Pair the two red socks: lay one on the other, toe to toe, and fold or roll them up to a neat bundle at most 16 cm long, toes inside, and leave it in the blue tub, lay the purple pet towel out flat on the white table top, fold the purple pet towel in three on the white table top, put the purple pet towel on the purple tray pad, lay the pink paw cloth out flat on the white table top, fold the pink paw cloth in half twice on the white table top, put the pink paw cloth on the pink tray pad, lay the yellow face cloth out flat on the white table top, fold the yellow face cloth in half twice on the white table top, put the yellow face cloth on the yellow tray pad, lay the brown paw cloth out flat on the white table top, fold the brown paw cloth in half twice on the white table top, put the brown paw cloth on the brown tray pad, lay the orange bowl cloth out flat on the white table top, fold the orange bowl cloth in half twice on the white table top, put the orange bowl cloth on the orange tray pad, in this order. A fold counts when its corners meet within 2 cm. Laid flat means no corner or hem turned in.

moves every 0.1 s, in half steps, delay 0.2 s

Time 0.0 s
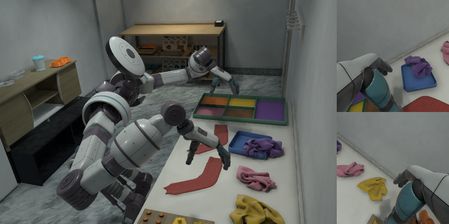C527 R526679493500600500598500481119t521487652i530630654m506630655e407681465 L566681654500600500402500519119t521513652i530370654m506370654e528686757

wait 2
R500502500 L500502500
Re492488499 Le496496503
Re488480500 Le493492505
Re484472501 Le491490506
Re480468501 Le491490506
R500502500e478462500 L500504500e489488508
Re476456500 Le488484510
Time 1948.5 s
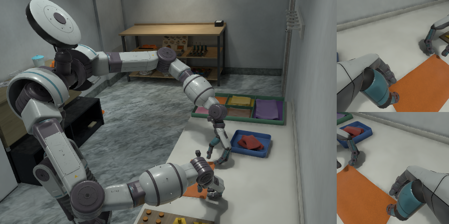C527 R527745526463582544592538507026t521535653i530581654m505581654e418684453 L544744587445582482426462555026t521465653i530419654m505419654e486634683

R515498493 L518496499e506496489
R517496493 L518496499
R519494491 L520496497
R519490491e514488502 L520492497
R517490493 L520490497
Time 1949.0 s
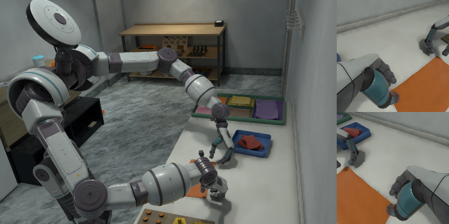C527 R531744524463582544592538507026t521535653i530581654m505581654e421684455 L548743586445582482426462555026t521465653i530419654m505419654e487634681

R518484489 L520484499
R516478487 L521478502
R512474486 L517474507
R507474484 L514474510
R504476485 L510476510
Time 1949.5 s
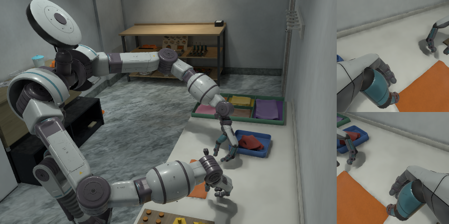C527 R535739521463582544592538507026t521535653i530581654m505581654e424681455 L553738586445582482426462555026t521465653i530419654m505419654e488633679

R500480488 L508478509
R499490494
L502496500
hold
R500500500
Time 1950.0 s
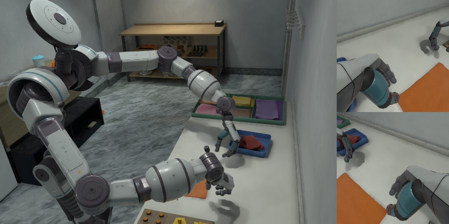C527 R536735519463582544592538507026t521535653i530581654m505581654e424679454 L555734588445582482426462555026t521465653i530419654m505419654e488632680

hold
hold
L498500500
hold
hold
hold
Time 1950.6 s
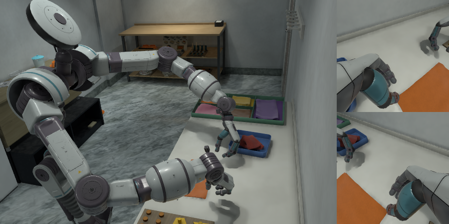C527 R536735519463582544592538507026t521535653i530581654m505581654e424679453 L555734588445582482426462555026t521465653i530419654m505419654e488632680

R491500508500494498500t500499500 L494500499502496498500e500482502
R482500515499488494500i500501500m500501500 L483498497505494495500t500501500i500499500m500499500
R472498523498480490500 L473496497507492495500
R464498529498476486500t500498500i500502500m500502500 L467500496507490493500i500499500m500499500
R461498533497472484500 L465502496509490492500t500501500i500499500m500499500e495466517
R461500533497470484500t500498500i500502500m500502500 L465500496509488492500t501502500i500499500m500498500e495470515
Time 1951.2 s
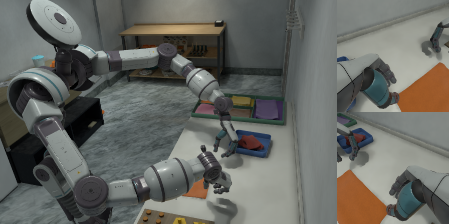C527 R532735522463584539593533517027t521534653i530582654m505582654e421680452 L551734587448584483422462550027t521466653i530418654m505418654e487624683

R461502533497468484500 L466500494509488492500i500499500e494476513
R465500530497468484500t501498500m500502500 L468500493510488490500i500499500e496478511
R464502529497468484500i500501500 L468502493510488490500t500501500i500499500
R466502528498468486500t500498500i500502500 L469506495511488492500t500501500i500498500m500499500e500478500
R468498528498468486500 L474498492511488492500i500499500
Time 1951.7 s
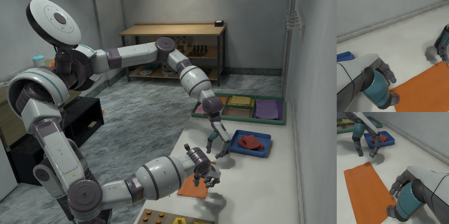C527 R522735530467591526589520541032t521532653i530584654m505585654e416682450 L542735586457589485414466538031t522468653i530417654m505416654e486617686

R470502526497468484500t500498500m500501500 L475502494511488492500t500502500i500499500m500499500e500488498
R472506523497470484500 L475504494511488492500i500499500
R475502521497470484500t500498500i500501500m500502500 L475506496511488492500m500499500e500504502
R475502521497468484500e495496495 L479504496510488490500i500499500
R476504516497468484500i500502500m500502500 L479508498509488492500t500501500i500499500m501498500e500516502
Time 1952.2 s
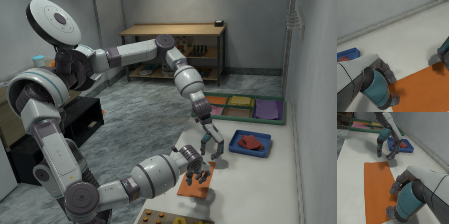C527 R514736537475596515576510565036t521530653i530586654m505586654e414682449 L536735585466593489408469525034t521469653i530415654m505415654e486614685

R480502516497468484500t500499500 L485502495508488490500e500520502
R480508516498468486500t500498500i500502500m500502500 L483508497511486492500t500502500i500498500
R486504513497470484500 L487506496511486492500i500499500m500499500e504514489
R487504508497470484500t500498500i500502500 L491506495510488490500i500499500
R489508508497468484500 L489512498510488490500t500501500i500499500
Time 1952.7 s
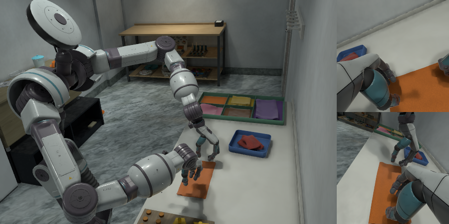C527 R509737540485599507557503582040t521528653i530588654m505588654e413683448 L532737584474596493404475512037t521470653i530414655m506413654e487618685

R491510508498468486500m500501500 L491512497511488492500t500501500m500499500
R495510505498476488500 L498512498509490494500
R496518501499482492500 L500514498505494495500
R498532500499490496500 L498526500
R500540500 L498534500e504516487
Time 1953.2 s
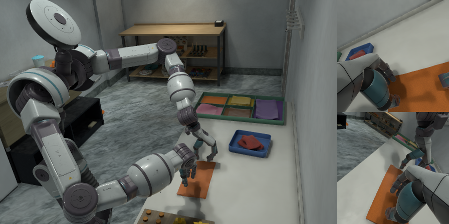C527 R507739542499600502532499595043t521527653i530590654m505590654e413683448 L530740584482598499402482499040t521472653i530412655m506412654e489621680

R500538500 L500532502
R502528498 L502524500
R500522500 L500518500
R500516500 L498514498
R500510500 L500510500
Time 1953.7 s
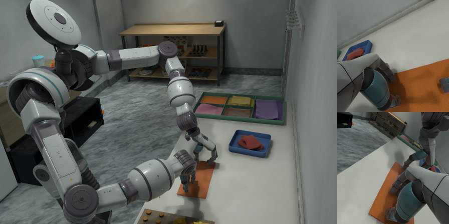C527 R507748542500600502529498596043t521526653i530590654m505590654e412686450 L530746584483598499402483499040t521472653i530412655m506412654e489624678

R500506500t500499500
L500504500
hold
Rt500499501
hold
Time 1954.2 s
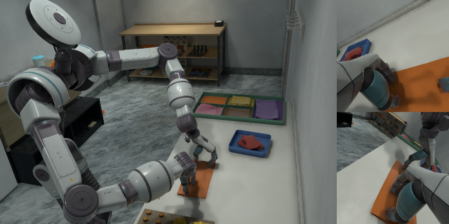C527 R507750542500600501529499596043t521526653i530590654m505590654e412687451 L530748584483599499401483499039t521472653i530412654m506412654e489626678

Rm501500500
Li499499500
Rt501498500 L502504500m499499500
R496506503500506500500 L506504499502504500500
R492506503500510500500 L510502496502510500500
R489506506502514500500 L511502494500514500500i500498501
R485506509502518500500 L513502492500516502500e497510507
R484504511500520500500 L515502491500520502500i501497501e496520511
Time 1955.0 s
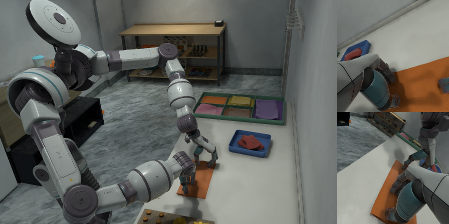C527 R506750542500600501533499594044t521526653i530590654m506590654e410687450 L531749583484599501401484503039t521472653i529413654m505412654e489626677

R482504513500522500500 L515504491500522500500m501499501
R480504516502524500500 L514504489500524500500i501496501
R478504516502524500500t502499500i500501500 L514502487500524500500
R479504518502526500500 L514502485498526502500i501495501
R477504520500528500500i499502501e476514500 L513504483498528502500
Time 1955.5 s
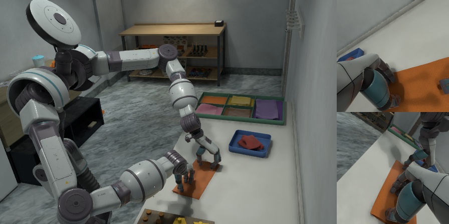C527 R502750546500600501551499586044t521525653i530589654m506590654e405690448 L535749581484599504404483521039t521472653i530413655m506412655e489628678

R475506523500530500500t502500501 L511504482500530500500
R476506524500530500500 L509504482500530500500
R476506526500530500500 L507504481500530500500i500496500e505502491
R477506528500532498500i501501500 L506504479500532500500e501512496
R477506530500534498500 L504504479500532502500
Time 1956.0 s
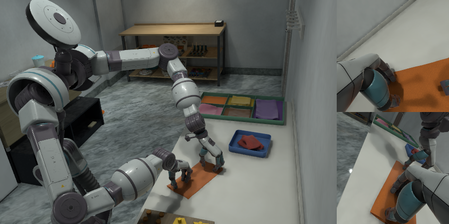C527 R496750551500600501571499570044t522526654i529590655m506590654e399695450 L537748577486599508412483545040t521472653i530412655m506412655e490626675

R477506532500534500500 L502504479500532502500
R479506532500532500500t501498500 L498504478500534502500i500497501
R481506532500532500500 L496504476500534500500m499499500e504504487
R481506534500534498500 L494504477500534500500e501518494
R481506534500532498500 L494504479500530502500i499498500m500500499
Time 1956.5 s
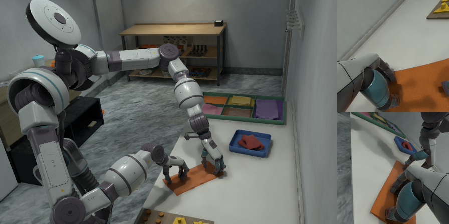C527 R491750559500600501588499547044t521526654i530591655m506590654e394706459 L538748571489599512430483569041t521472653i530411655m506411655e491626671

R488506522498520498500t502498500 L496504487498520502500
R495506507498508500500
Ri501500500
R500506500 Li501498500
R498506502500502500500 L500504500502502500500
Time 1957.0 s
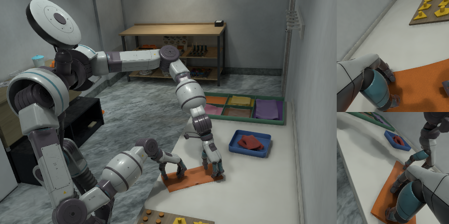C527 R488750564501600500595499530044t522526653i530591655m506590654e392712465 L537748568491599513443484580040t521472653i529411654m506411654e492628670

R492506514500514500500 L495504493502512500500
R488504524500526500500 L489504484500524500500m500500501
R485504531500530500500i499500499 L486504478500530502500i500498501
R487504533500530500500e497534553 L486504478500530502500
R489504532498530500500t500498500 L482504479500530502500
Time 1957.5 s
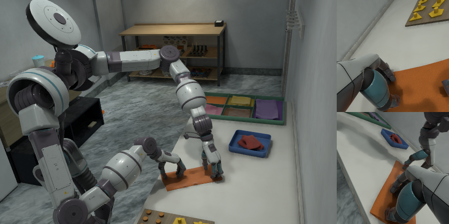C527 R487750567501600501598499518044t522526653i530590655m506590654e390717472 L536749566493599515452484586040t521472653i530412654m506412654e492628668

R491504530498528498500 L480504481502528500500
R491504528498526498500i500500501m499500500 L481504483502526500500
R490504526500526500500t500502500 L479504483500526502500
R492504526500524500500t501507500i500498500m500498500 L479504485500524502500i501498501e501512492
R494504525498522500500t501511499i500495499m500497500 L480504489500522502500
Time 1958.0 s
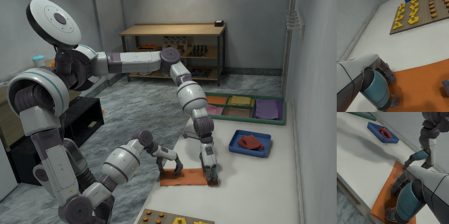C527 R484750574501600500600499494045t521525653i529590654m506590654e390725486 L531748561497599517475483595040t521472653i530412655m506412655e492631666

R494504521498520500500t501508499 L480504489500520500500
R493504519498518498500t501503500m500497500 L480506491500518500500
R493502517500514498500i500499500 L483504493502514502500i500498500
R494502513500512500500t500498501 L485504496502510502500
R493504507m500499500 L488504500
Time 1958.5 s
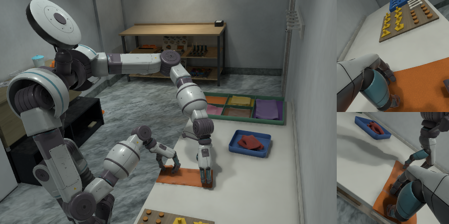C527 R482750580501600500597499476031t521535652i529586654m506587654e390729497 L527748558500599516493484598040t521472653i530412655m506412655e492634665

R490504504t500498500e500500502 L488504502500504500500
R490504504m500499500 L490504504i500498500
R492504503t500497501i500500501 L492504503
R492504503 L493504505
hold
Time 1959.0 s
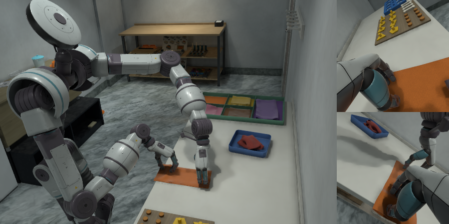C527 R480750581501600500596499472031t521534652i529586654m506585654e389730499 L524748558500599517497483599040t521472653i530411655m506412655e492634666

R496504501m500499500 L496504503
R496504501
L498504500
Ri500498500m500499500 Li500499500m500500499
Li501500500
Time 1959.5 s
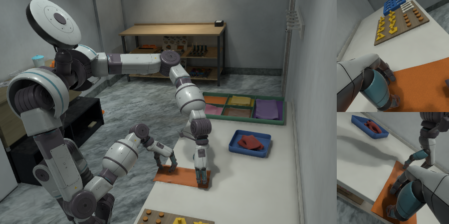C527 R479750582502600500596498472034t521532653i529587655m506585654e389730499 L523748558500599516497484599040t521472653i530411655m506412655e492634667

Li501500500
Rt500501500m500499500 Li500500501
Li499500500
R500498500m500499500 L498498502m500500501
R500488500 L500488502e502482498
R499476496500498498500 L501474504498496498500t500501500i500499500m500499500
R494472491498494488500t500497500i500502500m500502500 L495466507491490495500
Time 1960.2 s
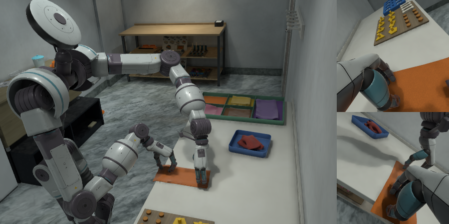C527 R479749582501600500596499472032t521533653i529585655m506584655e389730499 L523748558500599517497483599040t521472653i529412654m506411655e492633667

R485478482499488480500i500501500 L483470521484486493500t500502500i500499500
R477480472500486476500t500494500i500505500m500506500 L474468539478482490500m500499500
R471482462499484472500t500498500i500501500m500502500e452478413 L464468551474480488500t500502500i500498500m500499500
R467488459499484472500t500496500i500504500m500504500 L455476557474480490500i500499500
R467494461499484472500t500499500i500501500m500501500 L451484557474480490500t500502500i500498500m500498500
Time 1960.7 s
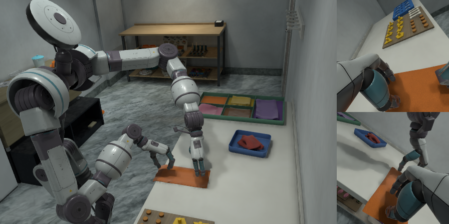C527 R476742576519598500597481482040t521528653i529589655m506588655e382727486 L519739565507600502483499599043t521474653i529410654m506410654e487626683

R470498467499484474500t500496500i500504500m500504500 L452490553474480490500
R470502477500484476500t500499500i500501500m500501500 L450500549474480490500e406592612
R471506483500486478500t500496500i500503500m500503500 L449504545476480488500e405584596
R473508484498488478500t501498500i500501500m500501500 L446504542476482488500t500501500i500499500m500499500e405574584
R473512486499490480500t501497500i500502500m500502500 L446506540478482490500e405570573
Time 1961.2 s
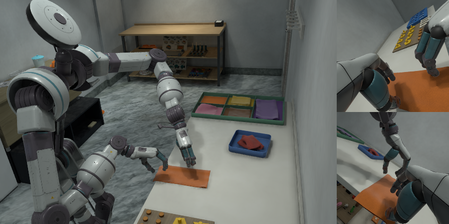C527 R469741569541591503591459495046t521525653i529591655m506591655e367719467 L506736577517597482467523592047t521476653i530408655m506408654e466645713

R476508490499490482500t500499500i501500500 L448504538478482490500t500502500i500499500m500498500e405562563
R475510494499490482500t500498500i500501500m500502500 L447506536480484489500m500499500e408556555
R477512494501490482500t500501500i500499500m500499500 L449506531480484489500t501501500e411550548
R477514494501490482500t500498500i500502500m500501500 L446508530480482491500t501501500i500499500m500499500e414546541
R481512495499488482500t500499500 L444506526478482490500e419540534
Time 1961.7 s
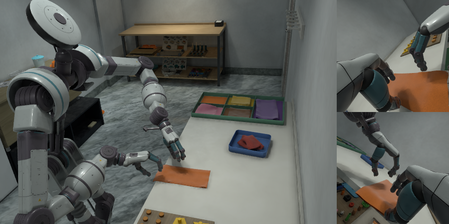C527 R463743566555583507583445504050t521523653i530593655m506594655e357714459 L493736585529590468457542580050t521477653i530407655m506407654e442659729

R481514497499490484500 L443510522478482490500t500501500i500499500e424538527
R488514500500492486500 L442512518478484490500
R490514500500494488500t500499500m500501500 L446520515480484489500t500501500i500499500
R490514502501494492500 L446534514482484491500e442546506
R492512503501496492500 L449542511484486493500t500501500m500499500
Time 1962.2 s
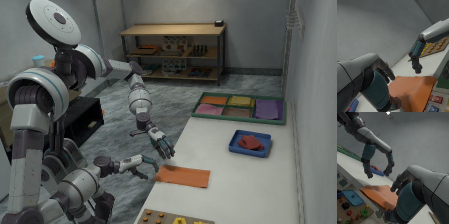C527 R459745566565575511574434511053t521522653i530595655m506594655e350710455 L478738590542580457451560563052t521478653i530406655m506406654e423669736

R496514503499496494500 L453546508484486493500
R499512504499496494500 L461544507486488492500
R498508502 L468536505491492493500
R498506502 L480524503495494497500
R500504500500500498500
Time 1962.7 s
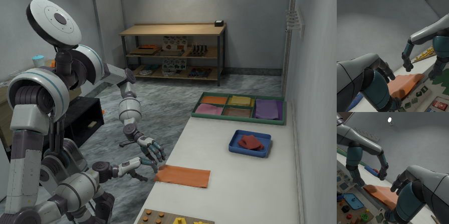C527 R458748567569571513570430514054t521521653i530595655m506595655e348710455 L467747592551571452449570550053t521479653i530406655m506405654e412679735

R500502500
hold
hold
R509510503t500499500i500501500m500501500e513502502 L505512493t500501500i500499500
R517522507 L511524484i500498500m500499500
R522528508 L515530479
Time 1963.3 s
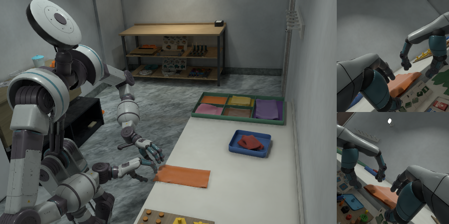C527 R458749567569571513569429514054t521521653i530595655m506595655e349710455 L466749592552571452448571548053t521479653i530405655m506405654e412681734

R521528506t500499500i500501500 L517526481t500501500
R524518500 L520518486
R528510495 L525510490i500501500
R529504491 L529504491
R527502491t500502500i500498500m500498500 L527500491t500498500i500502500m500502500e517502491
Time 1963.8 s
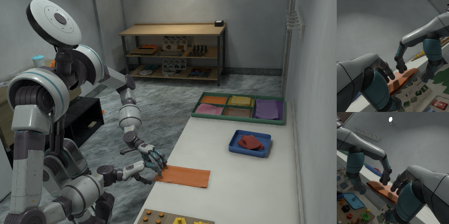C527 R464755568570571513569429514056t521520653i530596655m506596655e353713458 L471755588552571452449571548056t521480653i530404655m506404654e413687729

R515494493t500504500 L515496495t500497500m500501500
R503490495t501511499i500493499m500496499 L504492501t501489499i500506499m500503499
R496490499t500502500i500497500m500497500 L497490505t500498500i500503500m500502500
R496488499t500503500i500495500m500495500 L497488505t500497500i500504500m500504500
R496488499t500502500i500496500m500495500 L496490503t499498501i500503501m500504501
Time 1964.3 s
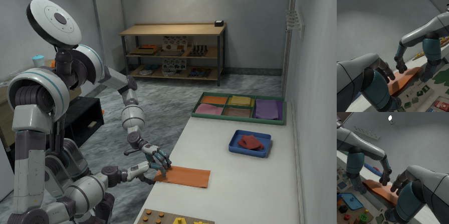C527 R469754566569571513569429514046t522526653i530592654m506593654e354713457 L475754587552571452448571548047t522474653i530408654m506406654e415686729

R498490498i500495500m500495500 L496490503t500495500i500504500m500505500
R496490499t500504500i500495500m500495500 L496490503t500496500i500505500m500505500
R496488499t500505500i500495500m500495500e505494491 L499488504t500496500i500506500m500506500
R494490499t500507500i500495500m500495500 L497490505t500496500
R496492499t500504500i500495500m500495500 L496490503t500495500i500506500m500505500
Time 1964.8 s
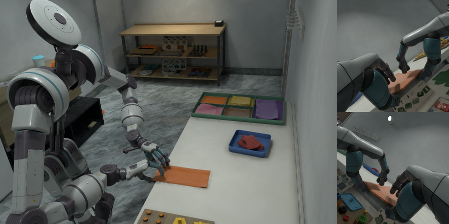C527 R468751566569571513569429514036t522530653i530585655m506586654e354712456 L474751588552571452448571548037t522470653i530414655m506413654e415685730

R498494498t500503500i500495500m500495500 L498492502t500493500i500506500m500505500
R500492498t499504500i500495500m500494500 L500492502t500495500i500507500m500506500
R499494496t499508500i500495500m500495500 L502494502t500493500i500506500m500508500
R501496496t500504500i500495500m500495500 L502496502t500496500i500506500m500505500
R501498496t500504500i500495500m500495500 L503498504t500496500i500506500m500505500
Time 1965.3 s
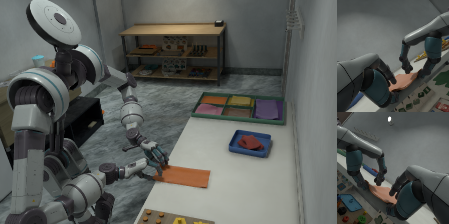C527 R467749566569571513569429514021t521536653i530578655m506578655e354711455 L474749588552571452448571548020t522462653i529423655m506421655e415683731

R502498498t500504500i500494500m500495500 L503500504t499496500i500506500m500505500
R502498498i500494500m500495500 L504500501t499496500i500506500m500505500
R504500499t500504500i500494500m500495500 Lt500495500i500506500m500505500
R502500500t500505500i500494500m500495500 Lt500495500i500506500m500505500
Ri500494500m500495500 Lt500495500i500507499m500505500
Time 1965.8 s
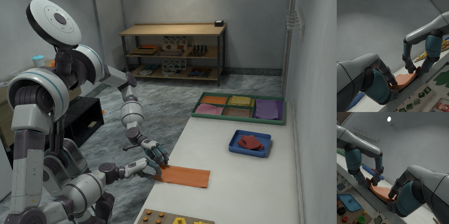C527 R467748565569571513569429514006t521543653i530569655m506570655e354710455 L475748589552571452448571548005t521456653i529432655m506429655e415683732

Rt500505500i500493499m500494500 Lt500494500m500505500
R500500500t500506500m500494500 Lt500493500m500506500
Rt500505499 Lt500494498i500506498m500501499
Rt501516495i499488496m501495497 Lt502481493i499514494m500505497
Rt503528490i498481492m501491495 Lt503470488i499522491m501509495
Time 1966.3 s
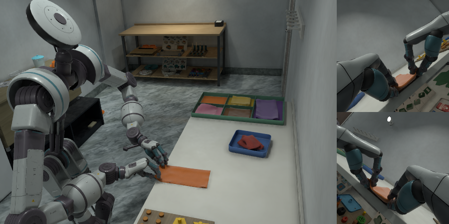C527 R467748565569571513569429514000t521545655i530565656m505563655e354710455 L475748589552571452448571548000t521453655i530435656m506437655e415683732

Rt503533487i498478490m501490494 Lt504464485i498525489m501511495
Ri500477490 Lt505464485i500526489
Rt505532487
Rt503533486m501491495
Ri499476489
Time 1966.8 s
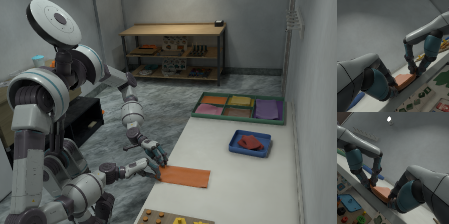C527 R467748565569571513569429514000t522547654i530565655m506561654e354710455 L475748589552571452448571548000t521453654i530436655m506438654e415683732

Lt504464485
R502496500500500502500t503529488i499479491m501493496 L502496500t504469488i499521491m501508496
R504492499t503526490i500480492 L504492497500500502500t503472489i499518492m500507496
R506488499503500504500t502524491i499482493m501494497 L508486497501500504500t503475491i499517493m500506497
R510486496503500506500t501521492i494486494m501495497 L510480496501500506500t503477492i500516494m500505497
R513482494501500508500t501520493i492489496m501496498 L514478498501500508500t503478493
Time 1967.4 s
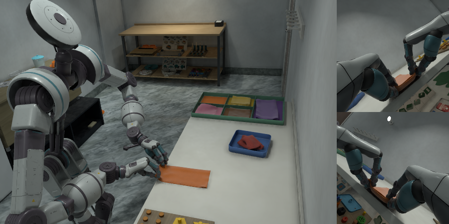C527 R468747565568572514570430513000t522548654i537561654m505560654e355710454 L475747588551572452447570548000t520453654i527435655m505438654e416682732

R517478493502500510500 L518478497502500510500t503479493i501516494
R519478493504500511500t503519494 L520478497504500511500i499514495m501504498
R521480492504500513500 L519478495504500513500t502479493
R523480492504500513500t503518494 L523480494504500513500
R525480492502500514500 L523482494504500511500t502480493
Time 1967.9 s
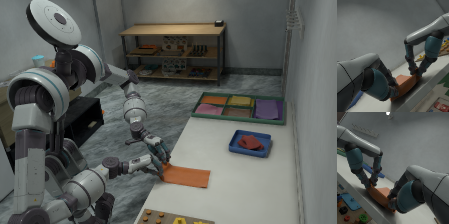C527 R472742564562577516577437511000t520548654i531564655m505561654e360708452 L479741587544577454441564550000t521453654i530436655m506438654e420678732

R525482492502500514500e538480483 L523480494504500511500
R523482492504500513500i499486495 L522480496504500513500
R523480490504500513500t503517494 L524480496505500515500
R523480490505498515500 L523484494505500515500
R523480490505498515500 L525482494505500515500
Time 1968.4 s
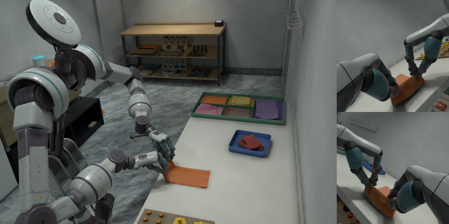C527 R478737562552583519584446509000t520548654i532564655m506561654e369704449 L485737586535583457434554552000t521453654i529436655m506438654e428673731

R523480492505500517500 L523482494505502517500
R523482492503500518500 L525480494505502517500
R525480492503500518500 L525480494505500517500e543464492
R527484491505500517500 L525484494505500517500
R527484491505500517500 L526486496505500517500
